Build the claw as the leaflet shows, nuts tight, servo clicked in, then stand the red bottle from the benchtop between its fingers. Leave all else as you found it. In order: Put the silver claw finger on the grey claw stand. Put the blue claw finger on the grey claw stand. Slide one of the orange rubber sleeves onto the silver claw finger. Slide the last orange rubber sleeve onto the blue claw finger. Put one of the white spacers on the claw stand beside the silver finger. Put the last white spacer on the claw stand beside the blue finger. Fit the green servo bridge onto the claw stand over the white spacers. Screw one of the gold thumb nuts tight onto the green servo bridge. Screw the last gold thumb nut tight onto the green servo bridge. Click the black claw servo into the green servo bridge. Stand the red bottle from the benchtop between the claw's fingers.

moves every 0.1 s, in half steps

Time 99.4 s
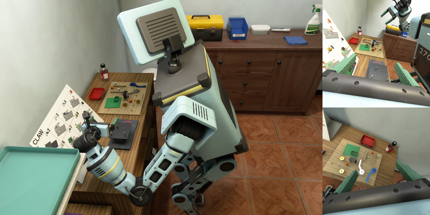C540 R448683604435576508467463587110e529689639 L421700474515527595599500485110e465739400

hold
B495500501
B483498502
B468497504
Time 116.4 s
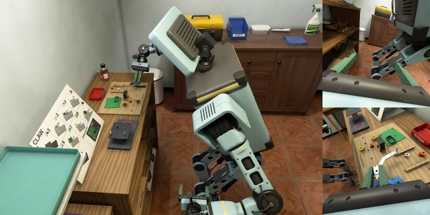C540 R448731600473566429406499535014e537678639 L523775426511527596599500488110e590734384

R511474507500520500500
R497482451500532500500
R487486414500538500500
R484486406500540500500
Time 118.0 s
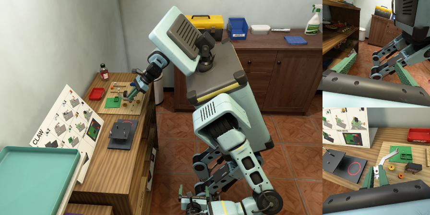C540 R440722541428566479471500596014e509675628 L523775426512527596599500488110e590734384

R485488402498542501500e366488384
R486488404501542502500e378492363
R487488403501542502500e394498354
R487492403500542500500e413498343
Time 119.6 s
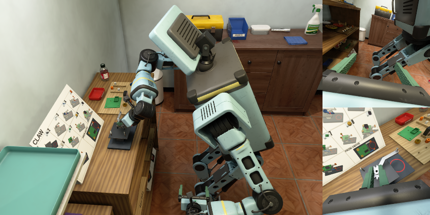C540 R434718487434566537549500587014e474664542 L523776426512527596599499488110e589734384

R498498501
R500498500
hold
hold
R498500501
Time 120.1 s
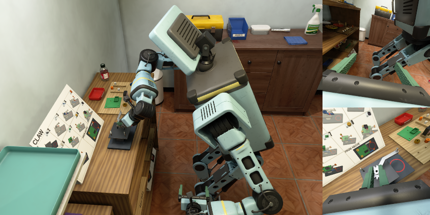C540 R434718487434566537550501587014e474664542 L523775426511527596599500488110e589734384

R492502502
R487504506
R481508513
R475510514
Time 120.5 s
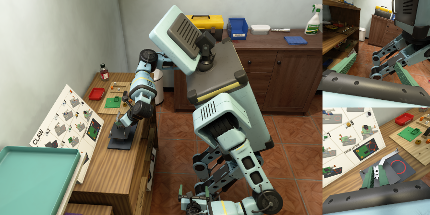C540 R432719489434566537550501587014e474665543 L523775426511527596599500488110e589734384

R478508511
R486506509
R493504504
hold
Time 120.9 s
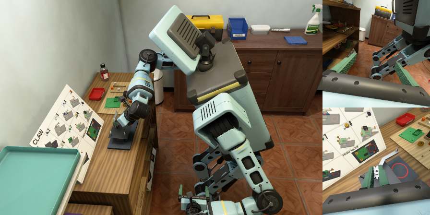C540 R428721491434566537550501587014e473666544 L523775426511527596599500488110e589734384

R500502500
R500506500
R500510500
R500514500
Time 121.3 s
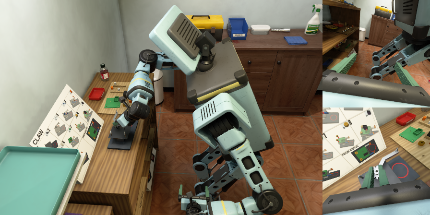C540 R428722491434566537550501587014e473666544 L523775426512527596599500488110e589734384

R500520500
R500522500
R502520499
R502514499500498500500
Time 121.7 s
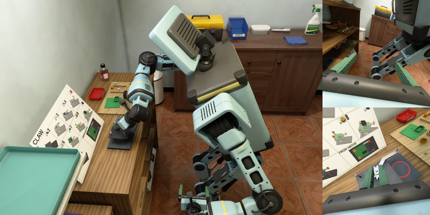C540 R428726491434566537550501587014e473669544 L523775426512527596599500488110e589734384

hold
R500502500
hold
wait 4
R500500500500500500514
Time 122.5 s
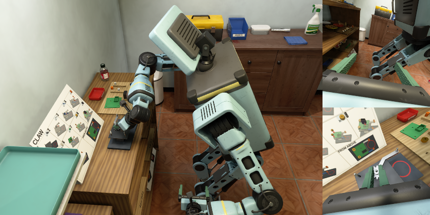C540 R428727491434566537549501587014e473669544 L523775426511527596599500488110e589734384

R500500500500500500510
hold
hold
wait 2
R503488497
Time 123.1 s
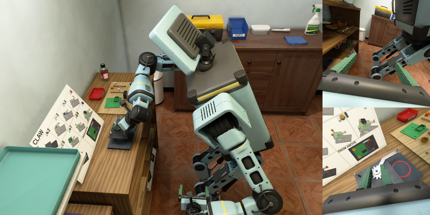C540 R428727491434566537549501587024e473669544 L523775426511527596599500488110e589734384

R508474499
R513466515
R517468539500496500503
R515484571500492500500
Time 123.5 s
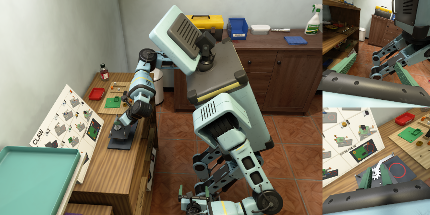C540 R431721494433565536548501588027e473665549 L523775426511527596599500488110e589734384

R513502597500492500500
R512510608500490500500
R512512610500490500504e516484613
R512512608501490497500
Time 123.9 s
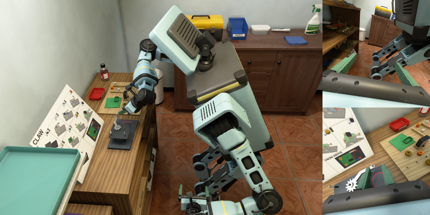C540 R433722516430565530541501591031e474662573 L523775426511527596599500488110e590734384

R512510608501490497500
R512510608500490500500
R512512610500490500504e554500615
R514512607500490500500e564496607
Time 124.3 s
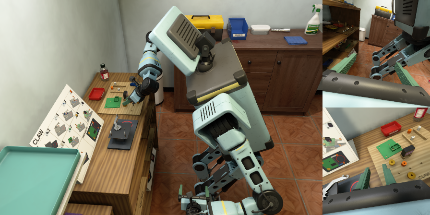C540 R436724540428565525533501594035e483662598 L523775426511527596599500488110e590734384

R514510607500490500500
R514512607500490500500
R512508608500490500504e600516602
R511512606500490500500e608530593
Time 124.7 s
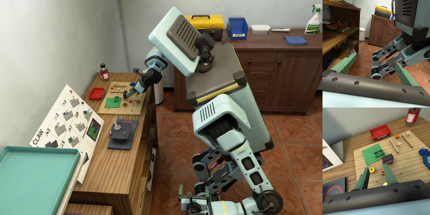C540 R439727564427565519526501597039e502664621 L523775426511527596599500488110e590734384

R511510606500490500500e620546585
R512514608500490500500e631554573
R512512608500490500504e630550557
R512508608501490502500e624538540
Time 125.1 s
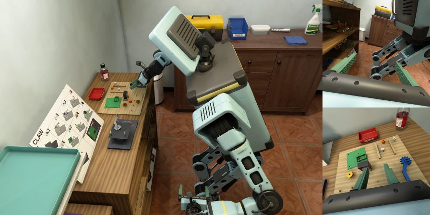C540 R441729587425565513518501598043e530674637 L523775426511527596599500488110e590734384

R512510608502490499500
R511510599500490500500
R509510587500492500500
R507512559501494502500
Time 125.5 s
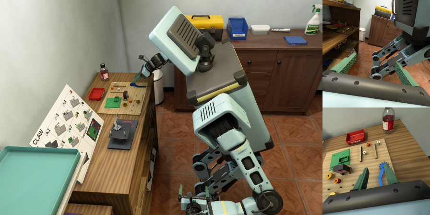C540 R444731609424565508511500599043e551681641 L523775426511527596599500488110e590734384

R504512530500496500504
R502508512
hold
R500502500
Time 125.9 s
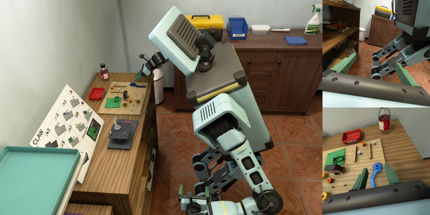C540 R444733613424565507509500600047e554682641 L523775426511527596599500488110e590734384

hold
hold
R500500500500500500503
hold
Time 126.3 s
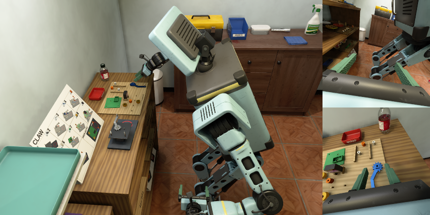C540 R444733613424565507509500600050e554682641 L523775426512527596599500488110e590734384

R500500500500500500497
hold
hold
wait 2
R494504500501500502495
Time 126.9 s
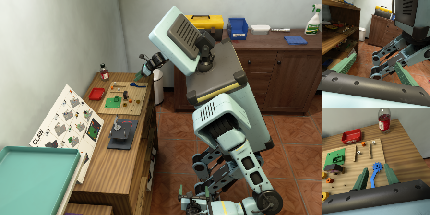C540 R444733613424565507509500600045e554682641 L523775426512527596599500488110e590734384

R485512501501500502484
R475522502500502500500
R470528504
R476528504
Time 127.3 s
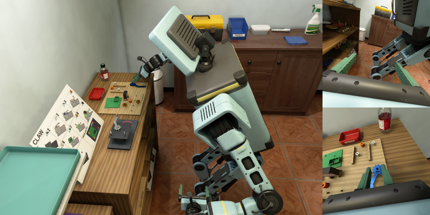C540 R439737613424565508510500599029e548680641 L523775426512527596599500488110e590734384

R484524501501500502500
R492520501
R494514500500500500503
R496508501
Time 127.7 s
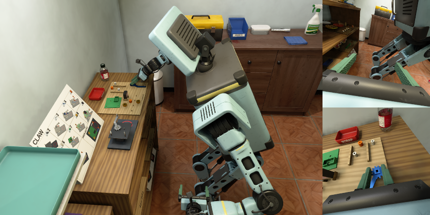C540 R437742614424564508510500599031e544680641 L523775426512527596599500488110e590734384

R501502502500500500495
hold
R500500500500500500481
hold
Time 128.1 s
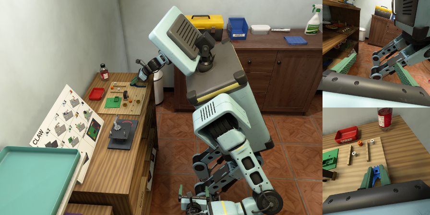C540 R437742614424564508510500599019e544680641 L523775426511527596599500488110e590734384

hold
hold
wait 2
R500488500
R499474498
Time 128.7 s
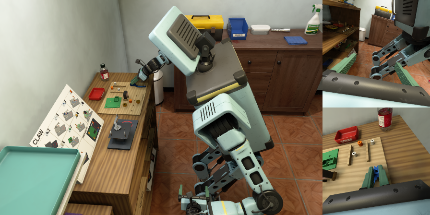C540 R437741614424564508510500599014e544680641 L523775426511527596599499488110e590734384

R499454492500498500500
R500440479500492500500
R498444448500482500500
R499460418500472500500
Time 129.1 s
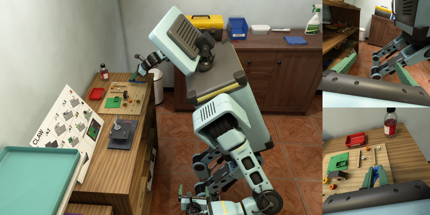C540 R437730608423564503504500600014e546679641 L523775426511527596599500488110e590734384

R498476398500464500500
R500488389500460500500
R500492389498458501500e458486495
R501494388498458501500e450482489
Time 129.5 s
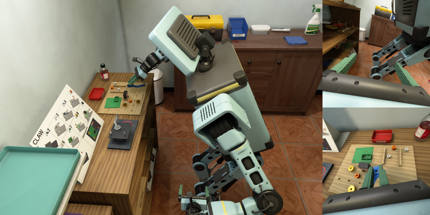C540 R436727585426564481475500597014e539677640 L523775426512527596599500488110e590734384

R501492388500460500500e446478488
R503494387500460500500e439480482
R503494387500460500500e434478477
R502494390499460498500
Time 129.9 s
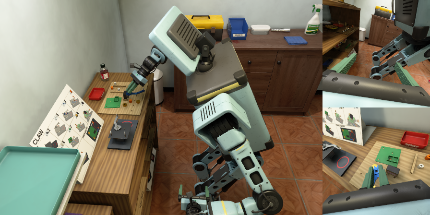C540 R437725560435564460447499585014e525672636 L523775426512527596599500488110e590734384

R503494392499458498500
R505492391498458501500e426476461
R505494391498460501500e426472455
R505494391500460500500e425470444 Le498500501
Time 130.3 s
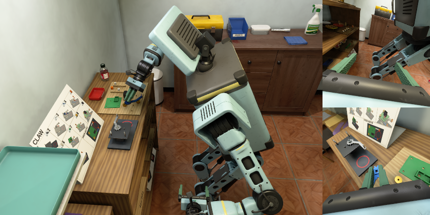C540 R437724536451564442424500564014e509667627 L523775426512527596599500488110e590734384

R505494391500460500500e428476439
R505494393500460500500
R505490393500460500500
R506492395500460500500
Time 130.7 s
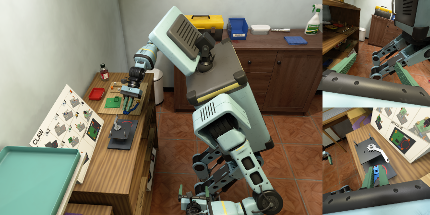C540 R439722512471565430408500538014e494665613 L523775426512527596599500488110e590734384

R506496401498462501500
R506498416498468501500
R504504448500480500500
R503510476500490500500
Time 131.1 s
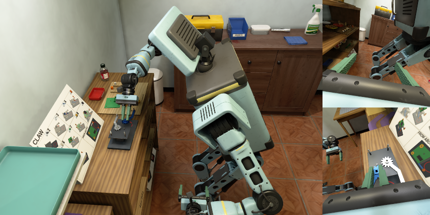C540 R440722494488565425401500516014e484673602 L523775426512527596599499488110e590734384

hold
R500504500
hold
hold
hold
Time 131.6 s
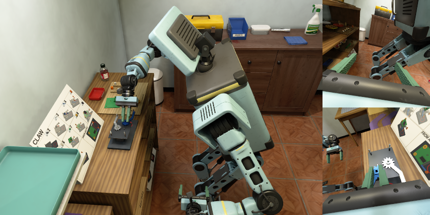C540 R440723493489564424401500515014e483674601 L523775426511527596599500488110e590734384

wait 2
R498500494
R496500487501502502500
R494502477501504502500
R493502471
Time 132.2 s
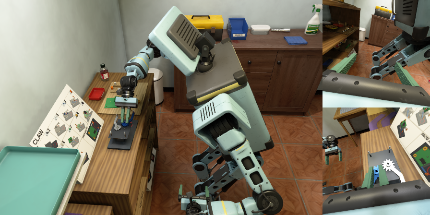C540 R439723491487564425401499516014e482673599 L523775426511527596599500488110e590734384

R494502475500502500500e488488475
R494500483500504500500
hold
R499502498
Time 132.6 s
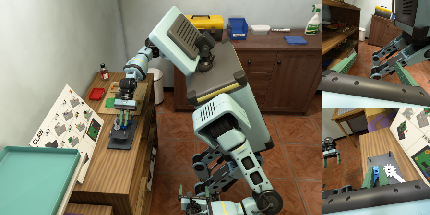C540 R438724487486565425402499518014e480671595 L523775426512527596599500488110e590734384

R500504500
R500506500500498500500
R500506500500494500500
R502504499500494500500
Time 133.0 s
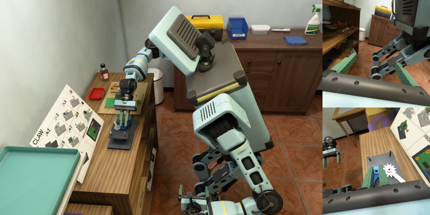C540 R438725487487565425401499516014e480672595 L523775426511527596599500488110e590734384

R501502502500504500500
R498500501500514500500
R498502501500508500500
R500502500500496500500
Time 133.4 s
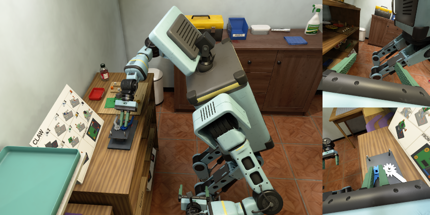C540 R438725487484565425402499521014e480670594 L523775426511527596599500488110e590734384

R498506501500492500500
R498508501500492500500
R500506500
R500504500
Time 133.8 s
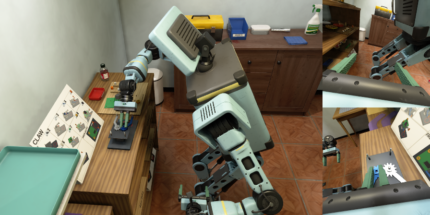C540 R438727487488564425401499515014e480674595 L523775426511527596599500488110e590734384

R500502500
R500502500500498500500
hold
hold
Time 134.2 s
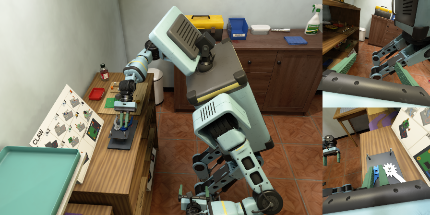C540 R438727487488564424401499515014e480675595 L523775426511527596599500488110e590734384

hold
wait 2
R500502500500500500514
R500500500500500500510
hold
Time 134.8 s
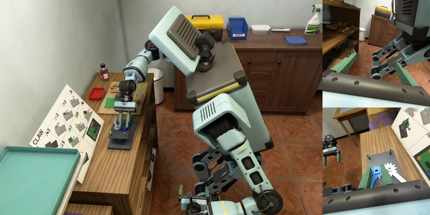C540 R438727487488564424401499515026e480675595 L523775426511527596599500488110e590734384

hold
hold
hold
R499488504
R500474513500502500500
